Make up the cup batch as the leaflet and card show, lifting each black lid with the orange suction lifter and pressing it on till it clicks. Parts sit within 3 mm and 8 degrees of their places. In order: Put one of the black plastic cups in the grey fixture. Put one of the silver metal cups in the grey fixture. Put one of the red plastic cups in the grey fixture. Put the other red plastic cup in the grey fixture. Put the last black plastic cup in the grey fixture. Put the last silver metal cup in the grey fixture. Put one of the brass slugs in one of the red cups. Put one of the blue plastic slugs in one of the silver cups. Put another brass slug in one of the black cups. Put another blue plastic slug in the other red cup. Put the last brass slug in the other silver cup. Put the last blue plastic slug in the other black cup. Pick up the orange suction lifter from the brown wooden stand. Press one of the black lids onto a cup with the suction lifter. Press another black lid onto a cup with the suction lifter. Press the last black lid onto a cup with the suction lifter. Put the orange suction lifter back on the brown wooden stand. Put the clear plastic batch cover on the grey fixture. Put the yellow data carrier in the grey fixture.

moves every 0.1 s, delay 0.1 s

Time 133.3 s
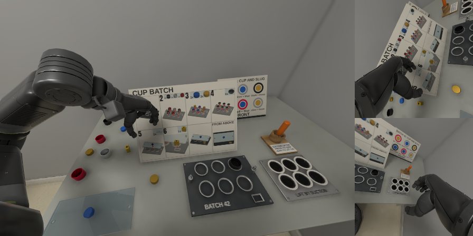C540 R588538260500600500530500595060t515510624i521585626m504585625r488585622l473583611e631537199 L464565320494600504436500423060t515491624i524416625m506416625r490460566l479460559e380550292

L444499507499494499500
L443500507499493499500
L443500507499493499500
L444500507500494499500
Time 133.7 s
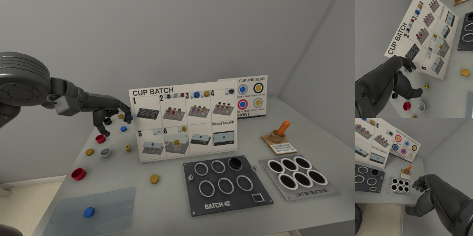C540 R588538260500600500530500595060t515510624i521585626m504585625r488585622l473583611e631537199 L441565323496600502443500418060t515491624i524416625m506416625r490460566l479460559e367550268

L445505506500494499500e488501449
L448513506499494499500
L456527506499494499500
L465539505499494499500
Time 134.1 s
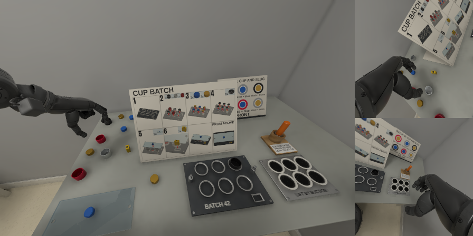C540 R588538260500600500530500595060t515510624i521585626m504585625r488585622l473583611e631537199 L420571326498600501450500413060t515491624i524416625m506416625r490460566l479460559e363550248

L479548503499494499500
L490551502500494499500
L497547501500495499500e501497488
L500540500500496500500e500500493
